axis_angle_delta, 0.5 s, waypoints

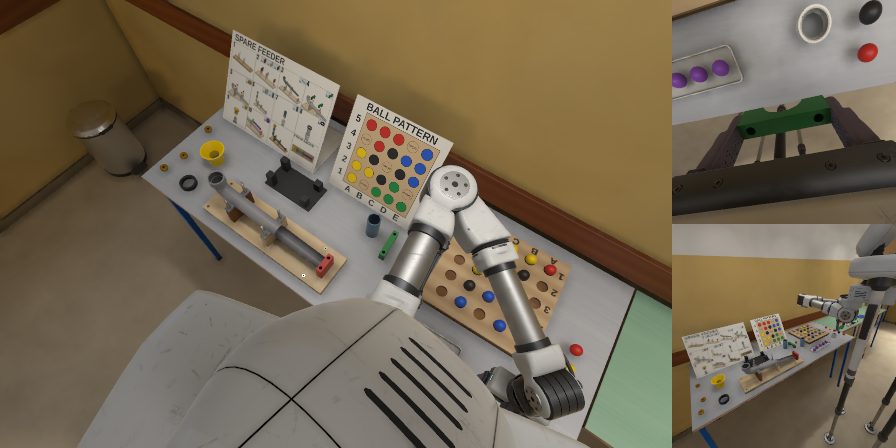R 334 -282 917, 0 -1 -100, -24 -97 1, 90. Base. Camera 188 20 1770, 42 18 -89, 37 -93 -1

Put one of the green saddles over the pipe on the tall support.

position: 6.1 5.2 9.6; rotation: 0.06 -0.03 1.00 7.7; gripper: 8.0
base: 0.0 0.0 0.0
